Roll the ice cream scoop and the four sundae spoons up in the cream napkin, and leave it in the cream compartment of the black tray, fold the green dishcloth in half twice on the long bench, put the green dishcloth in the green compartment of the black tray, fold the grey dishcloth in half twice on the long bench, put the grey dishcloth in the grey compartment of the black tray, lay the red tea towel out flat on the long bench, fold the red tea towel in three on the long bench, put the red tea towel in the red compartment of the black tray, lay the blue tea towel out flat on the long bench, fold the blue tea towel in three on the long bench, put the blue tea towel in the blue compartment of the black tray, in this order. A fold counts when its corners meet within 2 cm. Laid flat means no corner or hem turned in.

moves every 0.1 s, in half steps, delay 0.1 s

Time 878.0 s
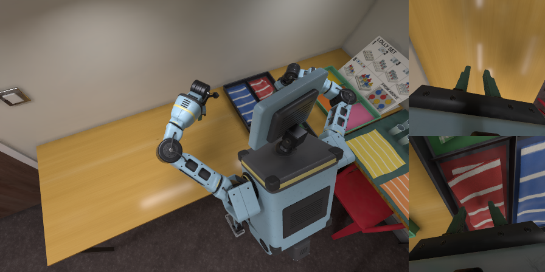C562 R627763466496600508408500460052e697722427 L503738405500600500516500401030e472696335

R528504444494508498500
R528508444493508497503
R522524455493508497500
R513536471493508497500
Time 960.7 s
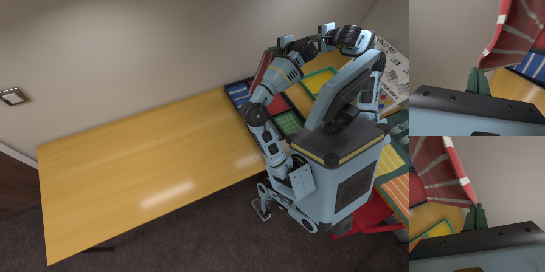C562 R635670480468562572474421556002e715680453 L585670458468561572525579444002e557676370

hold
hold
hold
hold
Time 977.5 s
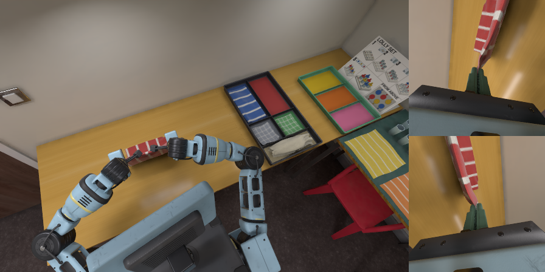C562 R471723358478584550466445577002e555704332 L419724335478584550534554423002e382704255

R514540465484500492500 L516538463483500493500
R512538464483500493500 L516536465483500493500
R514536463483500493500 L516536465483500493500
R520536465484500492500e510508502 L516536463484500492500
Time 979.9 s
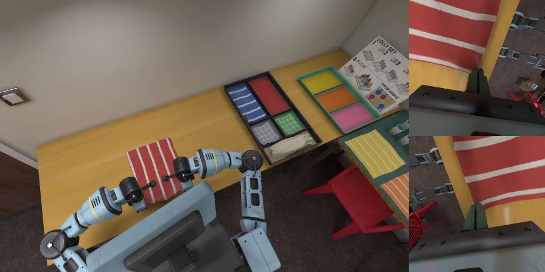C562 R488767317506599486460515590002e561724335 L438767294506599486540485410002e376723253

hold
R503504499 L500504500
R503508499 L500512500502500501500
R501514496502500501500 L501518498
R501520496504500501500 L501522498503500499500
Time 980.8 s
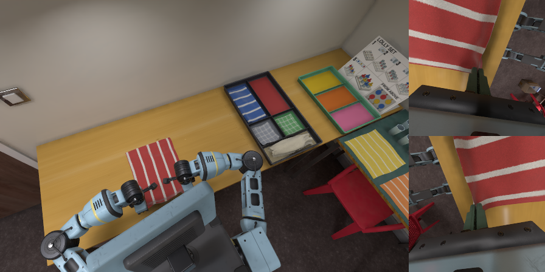C562 R489772316505599488459513590002e562726335 L439773293505599488540487409002e375726252

R503524499511500504500 L501522498510500506500
R501522498512500507500e509500499 L501522498513500505500
R501518498510500506500 L501516498511500504500
R499510497509500504500 L500510496507500503500
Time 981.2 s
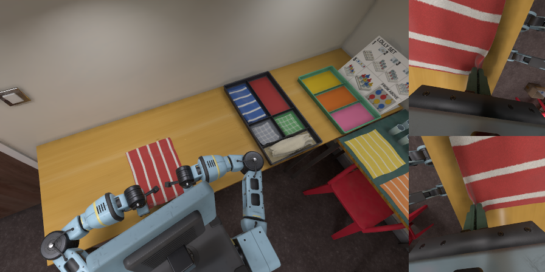C562 R490778315502600496459504591002e563727335 L439778293502600497541496409002e374728251

R501506498 L501504498504500501500
R501502498
hold
hold
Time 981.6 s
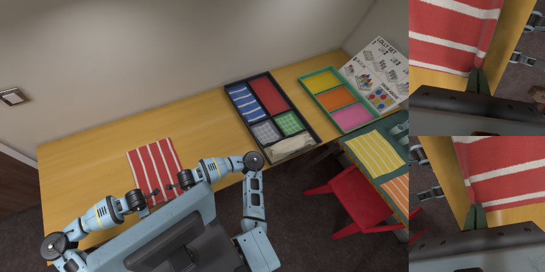C562 R490779315500600500459500591002e564728335 L439779293500600500541500409002e374728251

hold
R500502500 L500502500
R500504500
R500504500 L500504500
R500502500500500500514 L501502498500500500515
R501502496500500500506 L501502496500500500506
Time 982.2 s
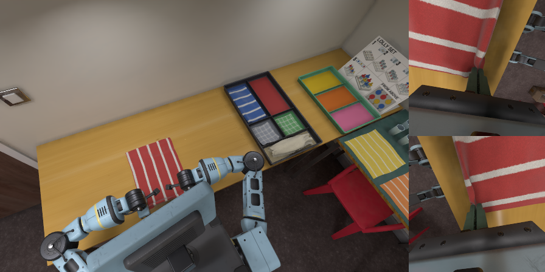C562 R490779315500600500459500591002e564728335 L439780293500600500541500409002e374728251

R502502494500500500505 L501500496500500500507
R502498494 L502500494
R502498494500500500508 L502498494500500500505
R502500494 L502500494
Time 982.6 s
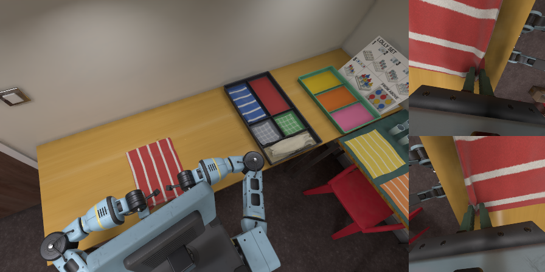C562 R490779314500600500459500591013e564728335 L439780292500600500541500409011e374728251

R502500494500500500505 L501500496500500500504
R502500494 L501500496
R502500494500500500505 L502500494500500500505
R504500495 L502502494
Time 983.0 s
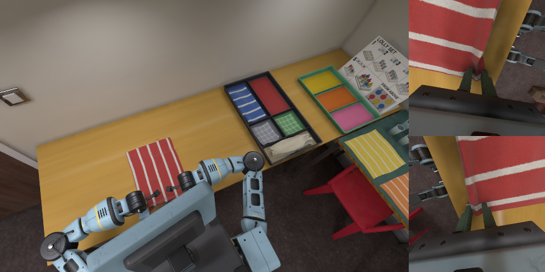C562 R491779313500600500459500591023e564728335 L440780291500600500541500409020e374728251

R504500495500500500506 L502504494500500500505
R502500494 L502504494
L501504496
R501498498
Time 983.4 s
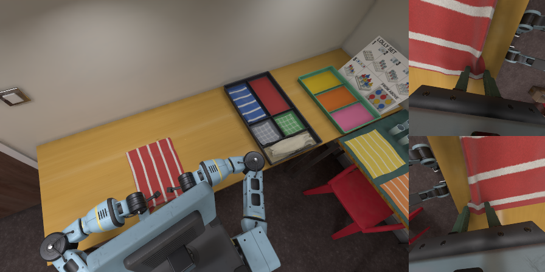C562 R491779312500600500459500591034e564728335 L440780290500600500541500409030e374728250

hold
R500500500
hold
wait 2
R497484501 L503488499
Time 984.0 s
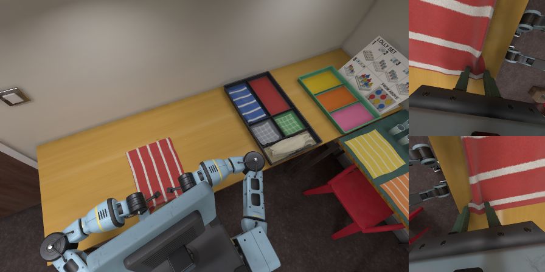C562 R491779311500600500459500591034e564728335 L440780290500600500541500409030e374728250

R495468502 L500470500
R493454512 L493454506499500502500
R492450527499500502504 L487446512499500502505
R483462545 L483454521
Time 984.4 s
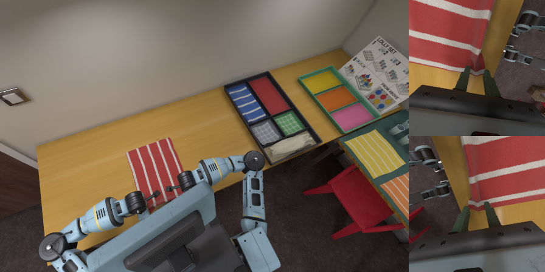C562 R490773313500600500459500591034e564725335 L440774290500600500541500409030e374726251

R474478556500500500506 L480466531
R471482564 L475472536
R473482565500500500509 L474472535
R475482563e483484500 L474474535
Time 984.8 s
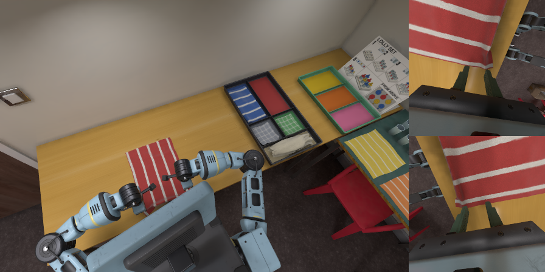C562 R485767324500600500459500591040e561722335 L435766296500600500541500409035e374722251

R478484562502500501503 L472474534
R477486564 L469472535500500500506
R477486564502500501503 L469472535500500500504
R475484563 L470472538
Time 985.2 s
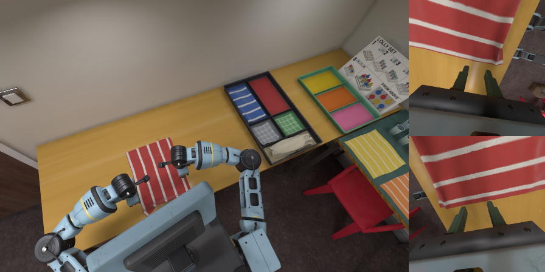C562 R480763338500600500459500591046e557720335 L429760303500600499541500409041e375719251

R474486561500500500504 L470474538
R472496560 L471478542e511484511
R472508560502500501505 L471482547e513482511
R471518559 L476486551
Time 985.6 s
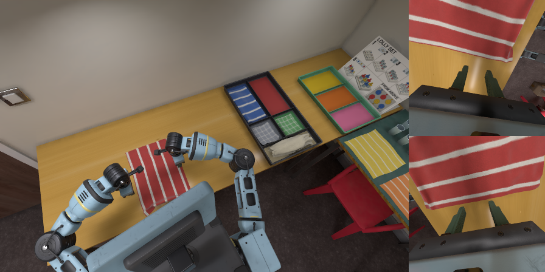C562 R475761351500600499459501591053e549719335 L423754312500600499540499409039e377716253

R471524559502500501504 L480490552
R473526558 L478494551
R474526556500500500503 L476494551
R477522547 L481494542
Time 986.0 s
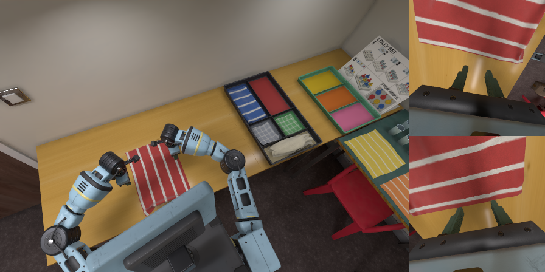C562 R469765364499600500459500591062e539720334 L418752323500600499541499409039e381714258

R484516535 L487496529
R493508519 L494498515
hold
hold
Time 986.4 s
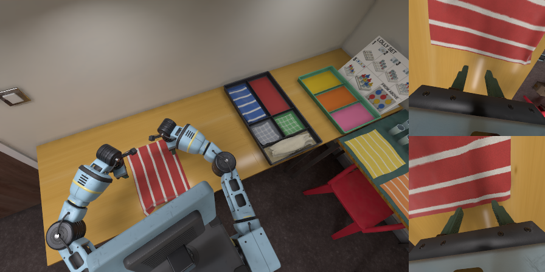C562 R465768372500600499459501591065e530722332 L414751330500600499541499409039e385714261

L500500500
R499502502502500501504
R499506502
R498514499
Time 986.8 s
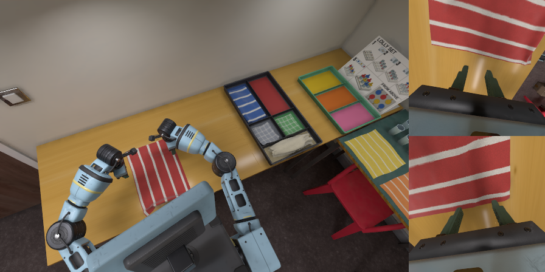C562 R465769372499600500459500591069e531722332 L414751330500600500541500409039e385714261

R498524499
R497530501
R498532499
R499532497
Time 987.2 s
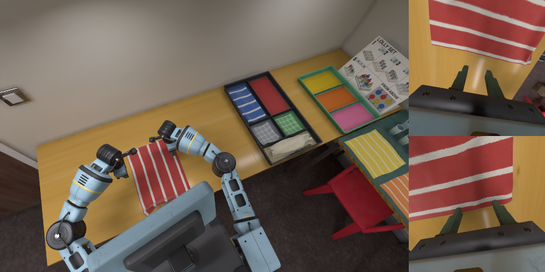C562 R465773372499600500459499591069e531724332 L415751330500600500541500409039e385714261

R500526500
R500518500
R500510500
R500504500
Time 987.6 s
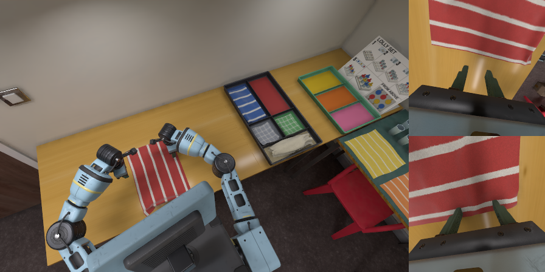C562 R464779372499600500459499591069e531727332 L415751330500600500541500409039e385714261

hold
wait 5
R501500498
R501502498
R500504500
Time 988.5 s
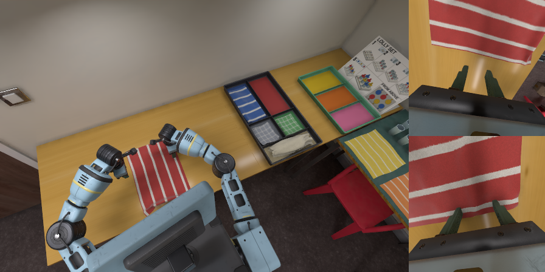C562 R464779372499600500459499591069e531727332 L415751330500600500541500409039e385714261

R500506500
R499506502501500498505
R499506504
R496506505500500500504
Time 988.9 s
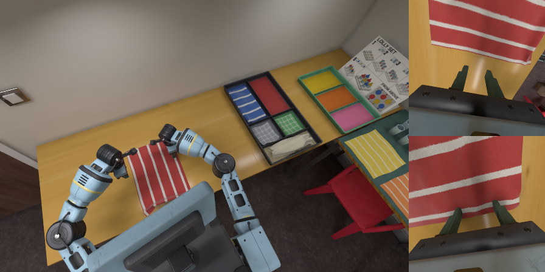C562 R465780372500600501459499591074e531727332 L415751330500600500541500409039e385714261

R498506506
R498506506500500500505
R497504507
hold
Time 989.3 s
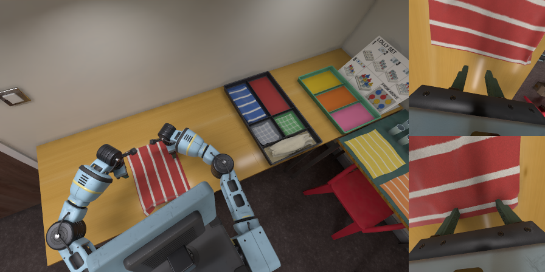C562 R464780373500600500459500591082e529727331 L415751330500600500541500409039e385714261

R499506502
R499506502
hold
hold
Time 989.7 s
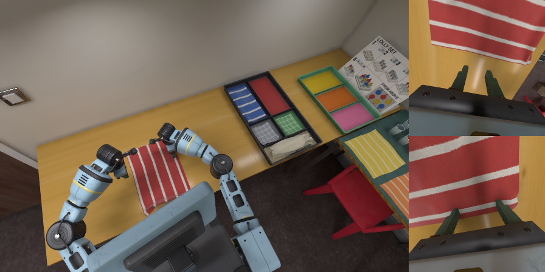C562 R464780373500600500459500591083e528727331 L415751330500600500541500409039e385714261

R502490501 L505510493
R503476497499500502497 L512520485500500500505
R509462482 L520526471
R516458463500500500496 L525526463500500500503
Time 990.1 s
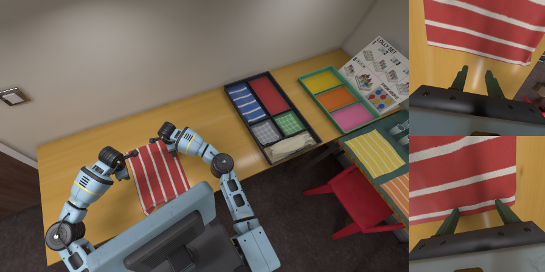C562 R464776373499600500459500591079e529726331 L416754328500600500540500409044e384715260

R523470447 L526522461
R527486435500500500496 L525516464
R531492432 L522512466
R528490434498500499496 L522512466500500500504
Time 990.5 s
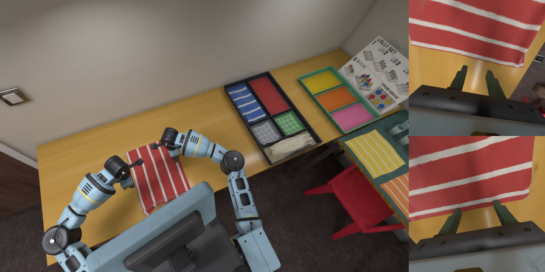C562 R469771361499600501459499591073e540724334 L422758319499600500541500409043e380718257

R525488437 L522514466
R524488438500500500495 L521512467
R528490438 L521512467
R530490434498500499496 L525514464500500500503
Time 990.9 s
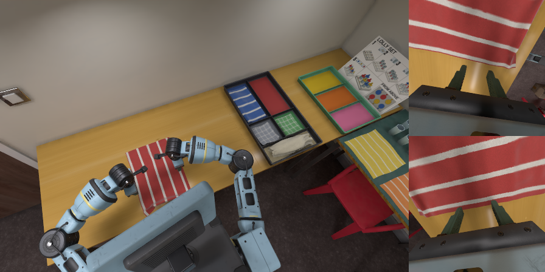C562 R475768347499600501459498591064e550723335 L426761312499600500541500409047e377719255

R530492434 L525514464
R527494435 L523514464
R528502434e529496498 L522520459e489506489
R530510434498500499495 L522526455498500499503e488508487
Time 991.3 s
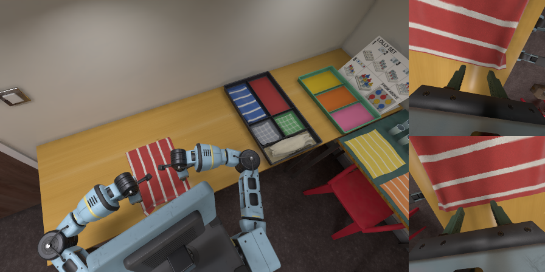C562 R482767333500600501459499591060e557723335 L432764304499600501540501409050e376721253

R529516436 L522528455e491512490
R526520439 L521530457e491510490
R521518452 L516524463e496508494
R516514465 L512516475
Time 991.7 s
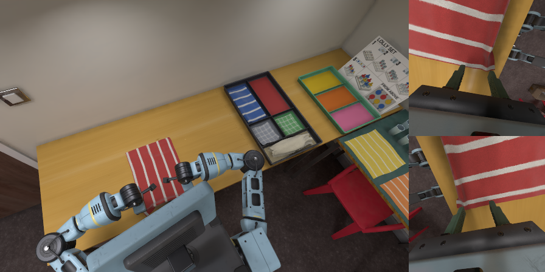C562 R488770319500600501459499591055e562724335 L436770294499600500541500409053e374723251

R509508482 L507508488
R502502494500500500503 L501504496500500500504
hold
L500500500500500500497
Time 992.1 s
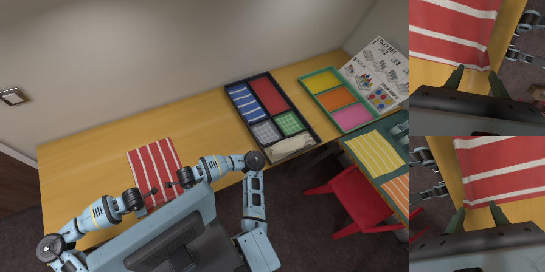C562 R489772316500600501459499591058e564725335 L438772292499600500541500409057e373724250

R500500500500500500496
hold
hold
hold
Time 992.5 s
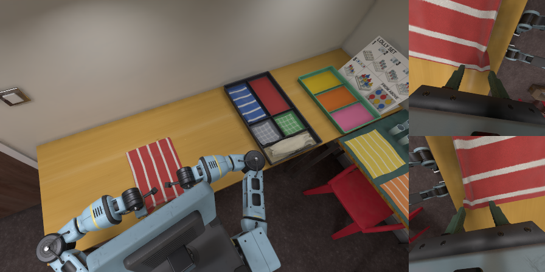C562 R489772316500600501459499591054e563725335 L438772292499600500541500409054e373724250

R501506503 L500506500
R501512503 L500512500
R502518501 L502520501
R500524500 L501524503
R500526500 L502524501
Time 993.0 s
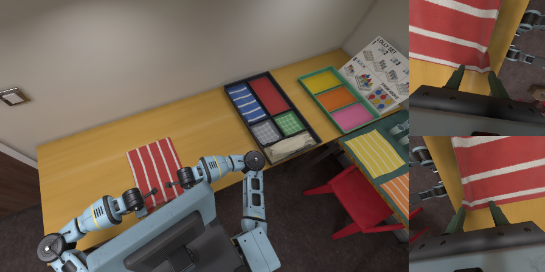C562 R489774316500600501459499591054e564726335 L438774292499600500541500409054e373725250

R498524499 L500522500
R498520499 L500518500
R497514501 L502514501
R499506502 L502508501
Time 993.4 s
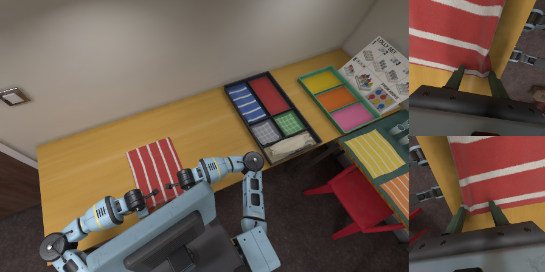C562 R489779316500600501459499591054e564729335 L438779292499600500541500409054e373728250

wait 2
R500504500 L500502500
L500504500
L500506500
hold
R502504501500498500503 L500506500500500500503
R503506499500494500500 L499506497500504500500
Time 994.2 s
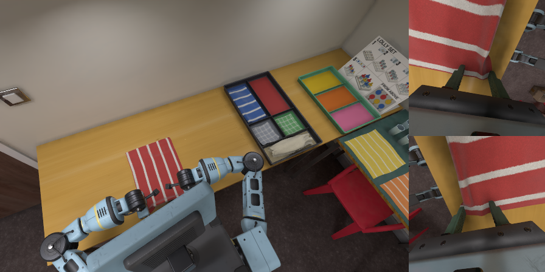C562 R489780316500600501459499591054e564729335 L438780292499600500541500409054e374729250

R503504499500492500506 L500506496500508500506
R505504498500492500500 L500504496500508500500
R505504498500492500506 L500506496500508500503
R505506498500492500500 L498506493500508500500
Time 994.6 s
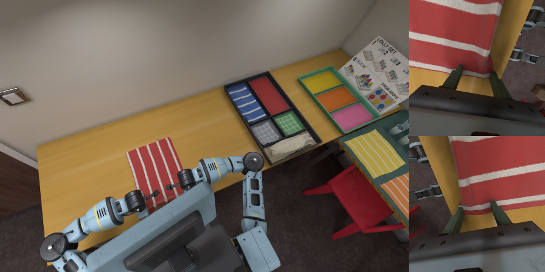C562 R489780316499600500455499589060e564729335 L438780292500600500537500407060e373729250

R505504498500492500504 L498504493498510499504
R505504498500492500500 L498504495498510499500
R505504498500490500503 L497506497500508500503
R505506498500490500500 L498506495500508500500
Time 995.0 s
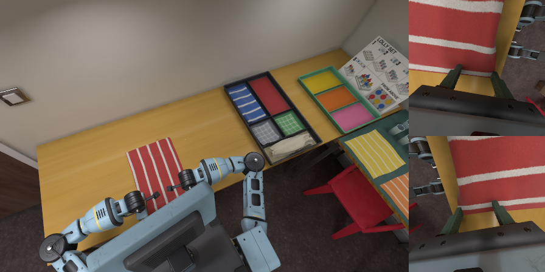C562 R490780315499600500450499586067e565730335 L438780291500600500530500405067e373729249

L500504496500506500500
R503504499
R503504499500498500500
hold
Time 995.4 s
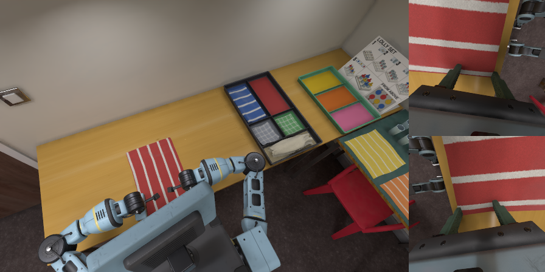C562 R491780315499600500446500584069e566730335 L438780290500600501527501404069e372729249

hold
R501494498501500498500 L498496499
R501482498501502498500 L498486499
R497468501500504500500 L497470501499496502500
